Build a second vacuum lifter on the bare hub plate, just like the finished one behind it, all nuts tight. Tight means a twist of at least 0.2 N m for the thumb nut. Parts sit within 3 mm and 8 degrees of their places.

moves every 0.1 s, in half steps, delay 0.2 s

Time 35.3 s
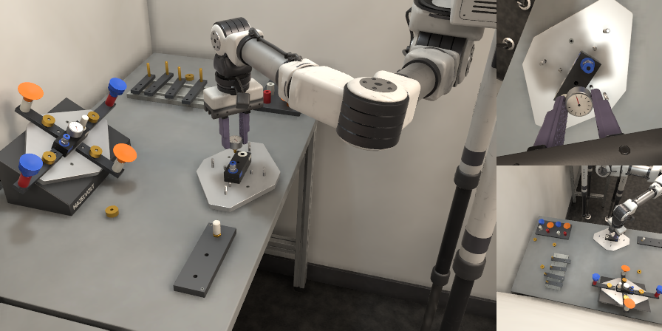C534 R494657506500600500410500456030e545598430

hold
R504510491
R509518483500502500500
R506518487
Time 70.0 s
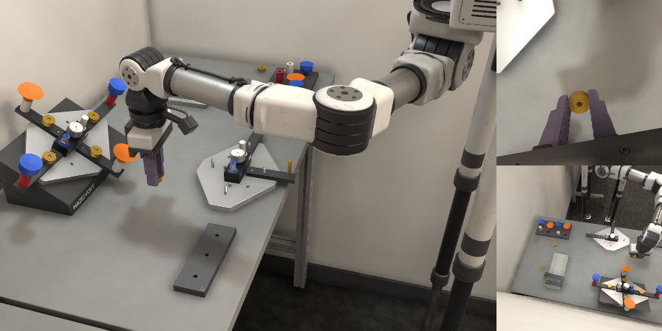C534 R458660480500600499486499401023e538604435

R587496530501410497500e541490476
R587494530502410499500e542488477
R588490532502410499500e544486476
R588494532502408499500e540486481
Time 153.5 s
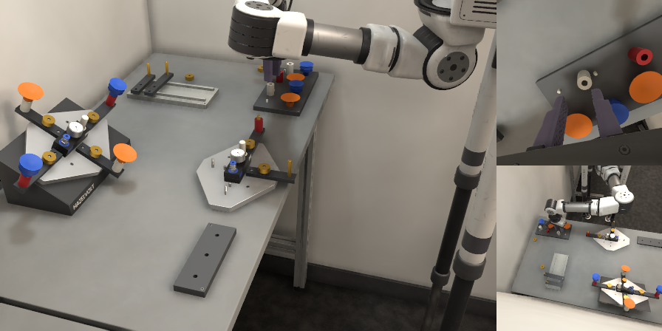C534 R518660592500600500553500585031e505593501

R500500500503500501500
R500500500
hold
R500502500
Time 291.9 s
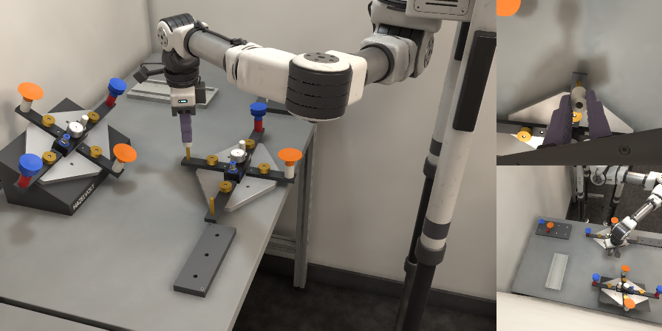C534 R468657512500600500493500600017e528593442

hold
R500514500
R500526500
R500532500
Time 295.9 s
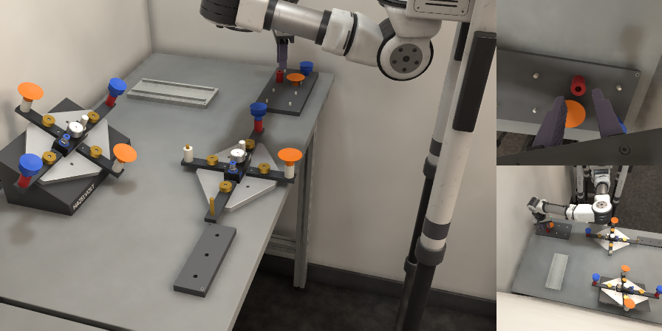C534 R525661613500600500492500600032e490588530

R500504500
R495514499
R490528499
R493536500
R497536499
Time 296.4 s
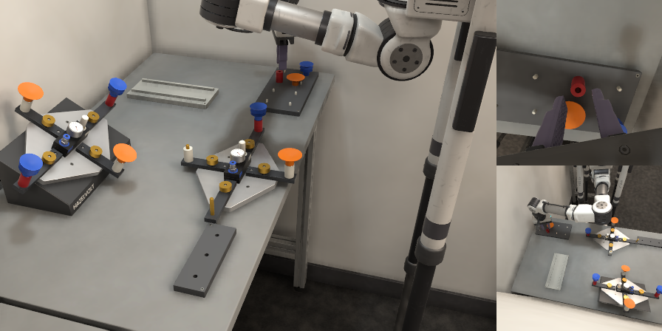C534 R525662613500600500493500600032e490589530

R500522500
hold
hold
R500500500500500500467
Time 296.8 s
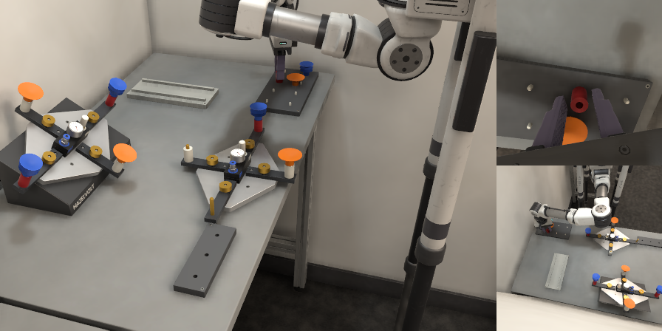C534 R524669613500600500492500600032e489593530

hold
hold
hold
hold
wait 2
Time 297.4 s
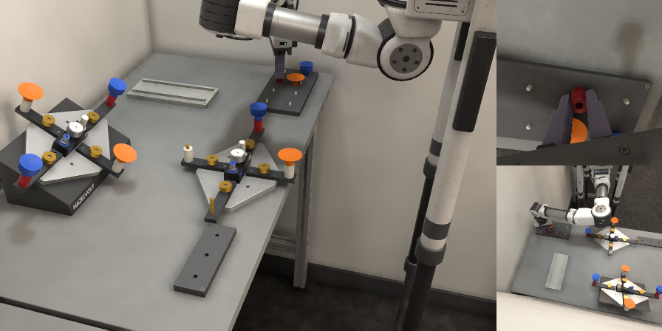C534 R524669613500600500492500600017e489593530

hold
R499480498e503482498
R500456496
R498436485
R493428469
R485434444e504462435
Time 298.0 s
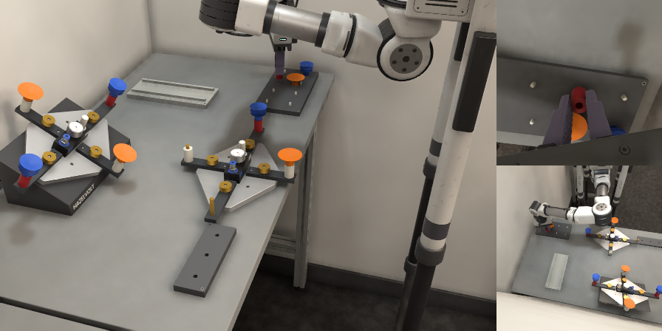C534 R524664613500600500493500600017e490590529

R480446419e506466411
R478464404e508480395
R477480398e514492390
R476492396e521498386
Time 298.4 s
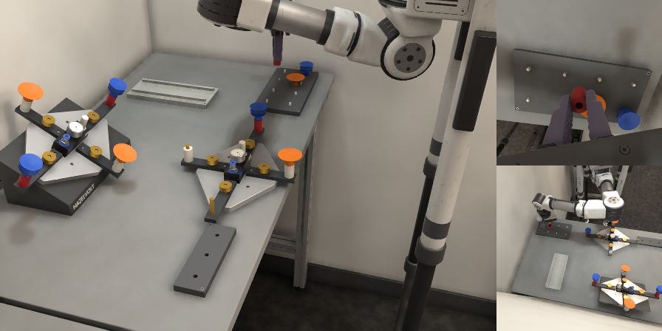C534 R520649599500600501492499600017e491582509

R476498396e527506384
R476498396e535510386
R474498397e542514387
R474498397e552514388
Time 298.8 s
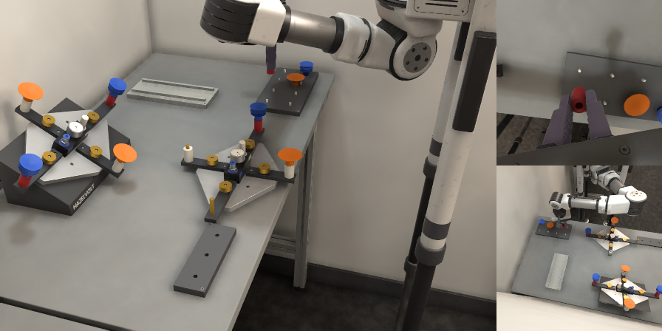C534 R515647579500600501492499600017e495582490

R476500396e562516392
R476498396e571518396
R476498396e578518403
R476498396e583522409
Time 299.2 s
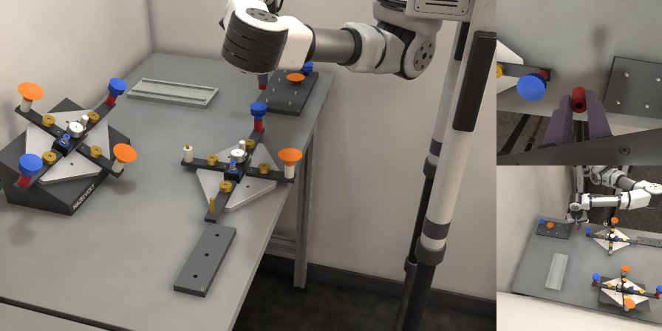C534 R510647557500600501492499600017e506586465

R476498396e588522418
R476498396e592522427
R474498397e591522437
R474498397e588522448
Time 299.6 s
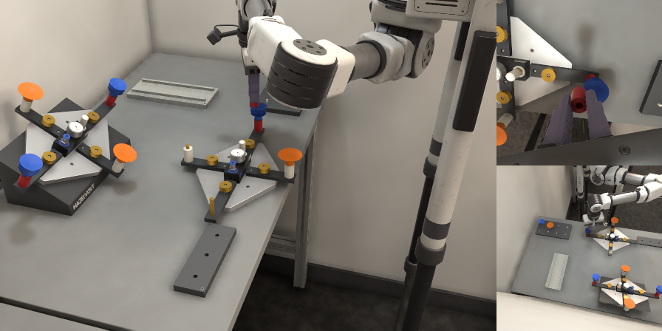C534 R504646534500600501493499600017e524591445

R476498396e586522456
R476498396e580516467
R474498397e574516472
R474498397e568514478
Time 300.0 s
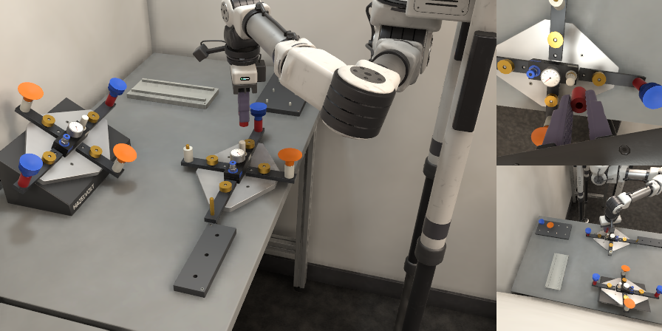C534 R498646509500600501492499600017e548597431

R476498396e562518482
R476500396e553516487
R477506398e548510490
R476514405e534514494
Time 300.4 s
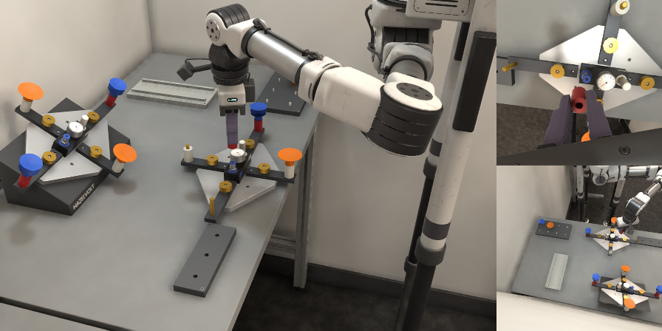C534 R492646486500600500492500600017e562600427

R478522415e529516494
R485532439
R491534466
R495520487
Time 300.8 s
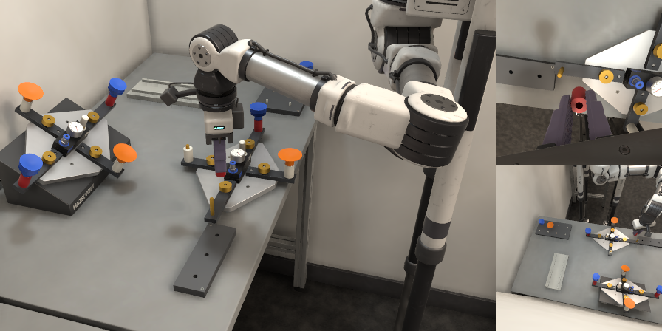C534 R487649467501600500492500600017e568604426

hold
hold
R500500500
R500502500
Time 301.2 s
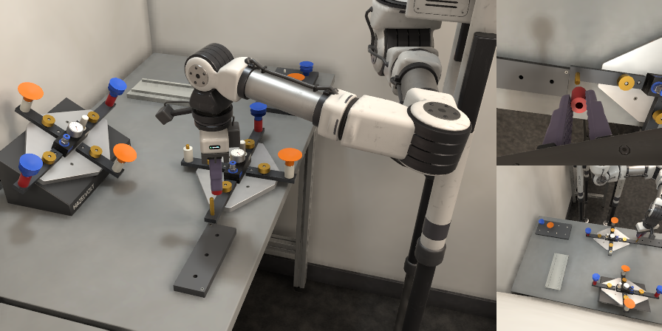C534 R486653464500600500492500600017e568606426

R490508499
R483512498
R487514498
R495514499
R500514500
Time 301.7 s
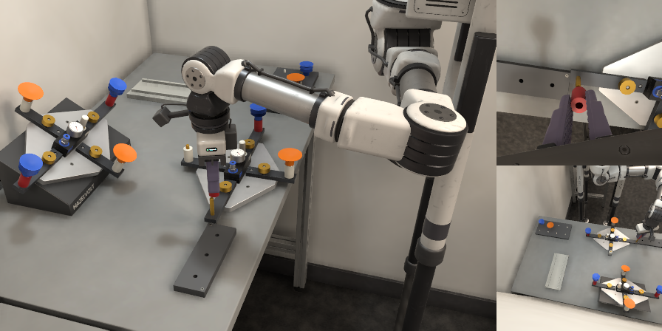C534 R484655464500600500492500600017e566606426

R500514500
R500510500
hold
hold
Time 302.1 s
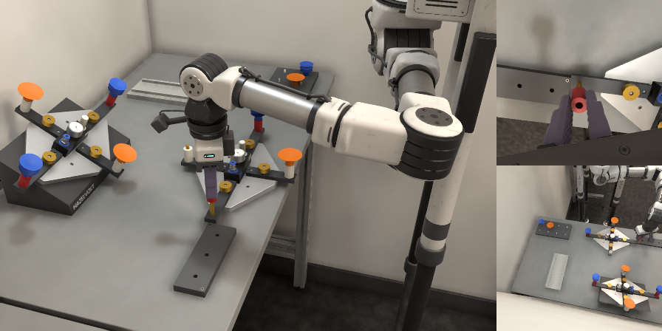C534 R483658464500600500492500600017e566608426

R500512500
R500526500
R500532500e506514499
R500530500e506512499
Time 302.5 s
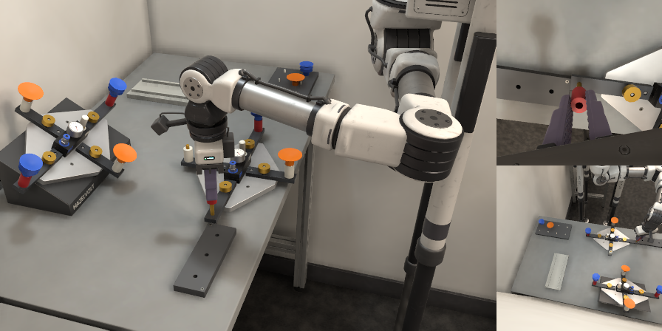C534 R483659464500600500492500600017e566609426

R500526500e504510500
R500520500500500500512e502508499
R500510500
hold
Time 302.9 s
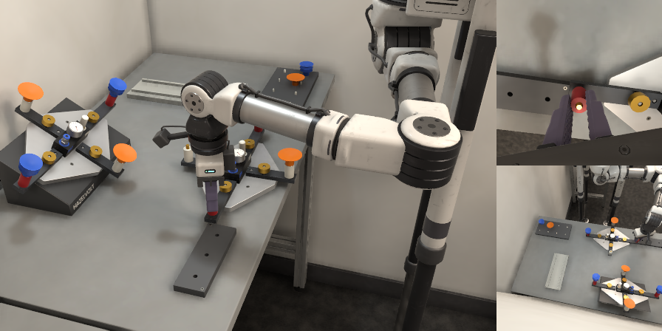C534 R483666464500600500492500600017e567612426

hold
hold
hold
hold
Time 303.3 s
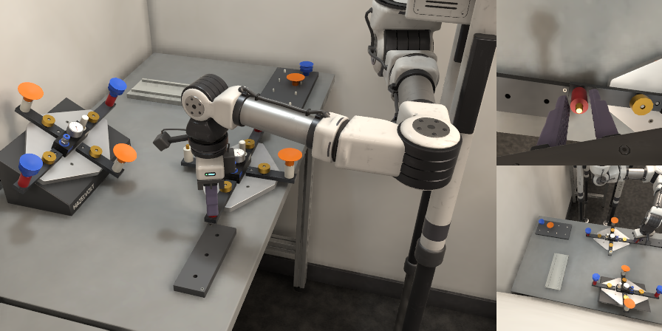C534 R483667464500600500492500600029e567612426

hold
R500478500
R502454503500500500533
R508438525
R517438553e489464502
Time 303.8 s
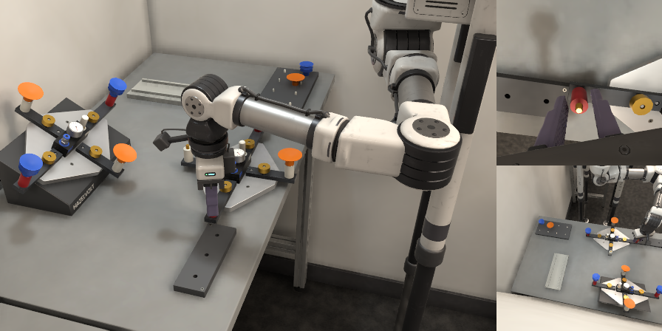C534 R483665464500600500492500600029e567612426

R524452581e479470503
R530470598e471476506
R534486605
R535494607
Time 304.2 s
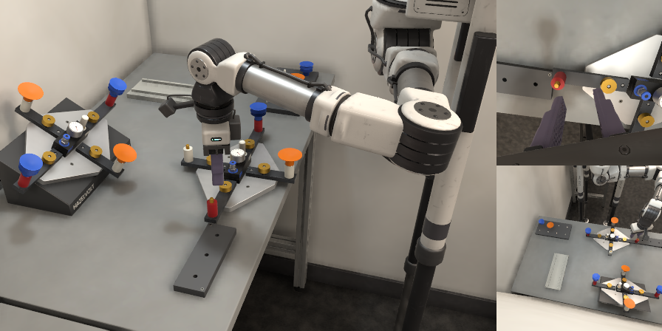C534 R487653474500600500492500600042e564605426

R536496609e444490512
R536500609e436486517
R534502610e423482527
R534502610e415482534
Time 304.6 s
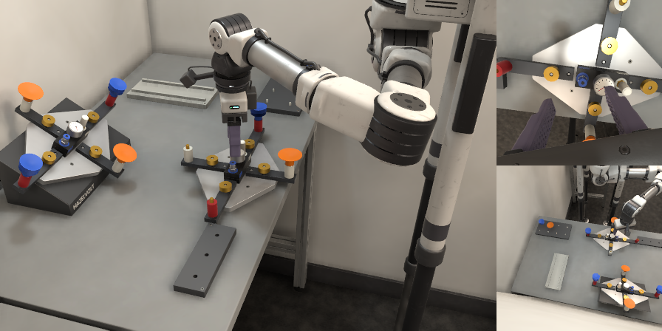C534 R495651497500600499492500600062e554602429

R536500609e410480541
R538500608e407480550
R537500606e401480565
R535500607e400478578
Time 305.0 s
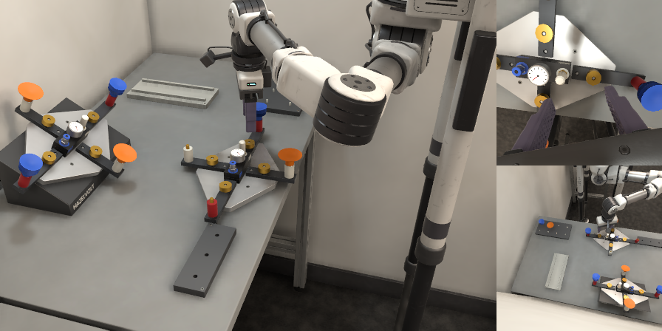C534 R503651521500600500492500600062e536598436

R536500609e401476588
R538500608e407478601
R537500606e414478611
R538500608e423480617
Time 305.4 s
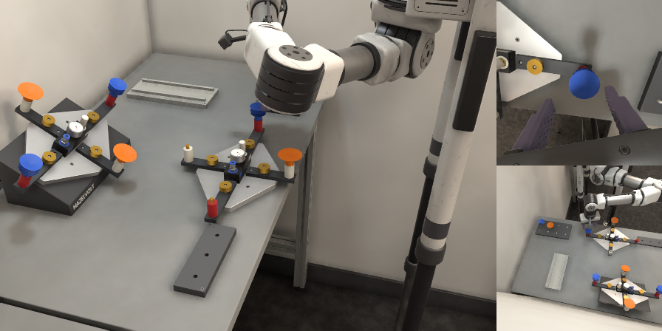C534 R512651547500600500492500600062e510591459

R538500608e434480625
R538500608
R539500605
R539500605e468490628
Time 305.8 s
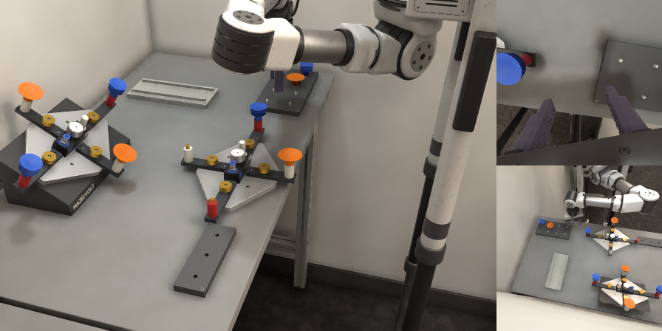C534 R521651570500600500492500600062e495587486

R539506605e480492632
R539512605e489498627
R536526597e496508616
R530538582e501518599
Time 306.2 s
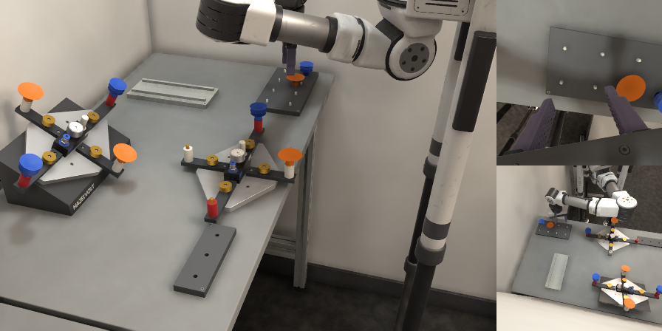C534 R530652593500600500493500600062e490586514

R519546556e501526569
R510544529e500522535
R502528508
hold
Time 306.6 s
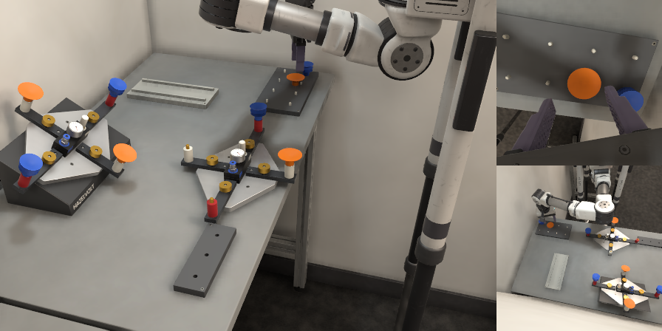C534 R536659607500600500492500600062e490589529

R500500500500500500500
R500500500
R500502500
R495514499
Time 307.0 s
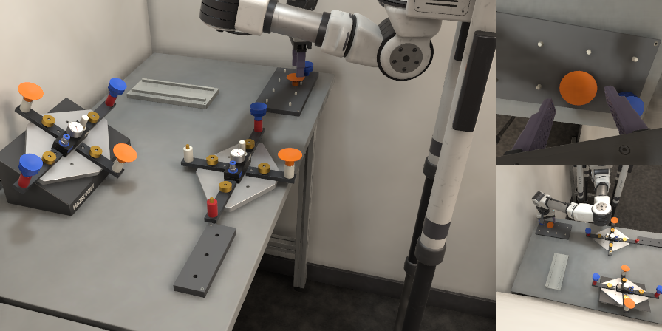C534 R536662608500600500492500600062e490590530

R490526499
R492532498
R497528499
R500516500
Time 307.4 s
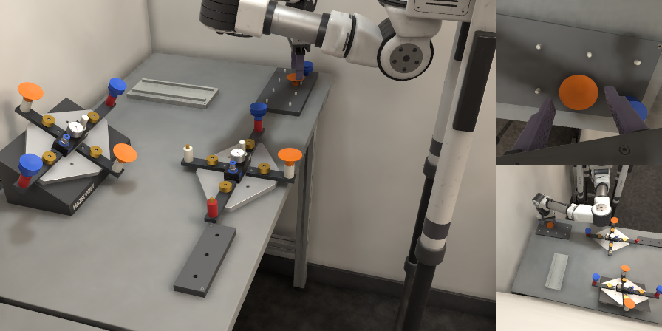C534 R535666608500600500492500600062e489593530

hold
hold
R500500500500500500471
hold
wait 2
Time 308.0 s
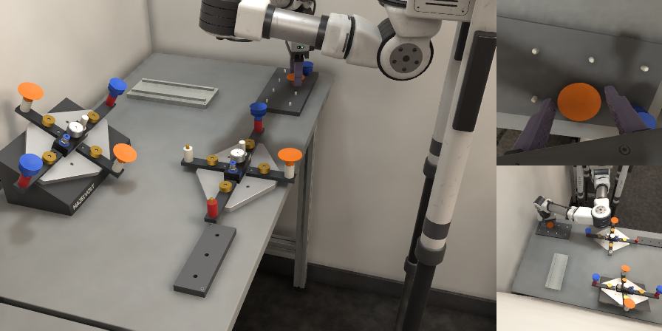C534 R535669608500600500492500600062e489595530

hold
hold
hold
hold
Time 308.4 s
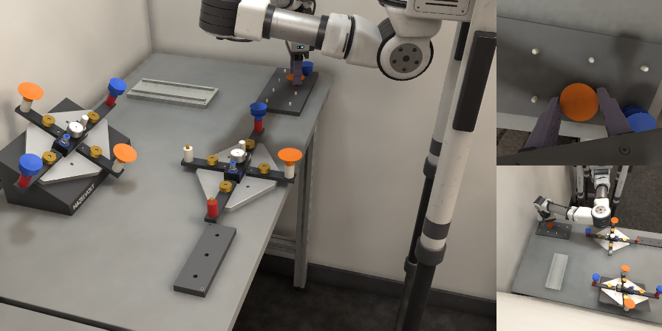C534 R535669608500600500492500600039e489595530

hold
R500478500
R497456495500500500496e503474489
R487442478e503462466
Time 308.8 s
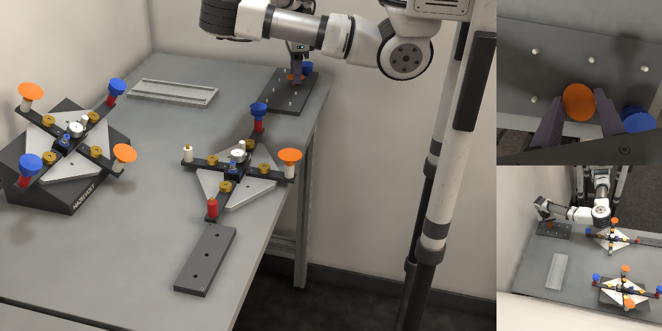C534 R535669608500600500492500600036e489595530

R476438459
R461446437
R451462420
R444480410e509492386
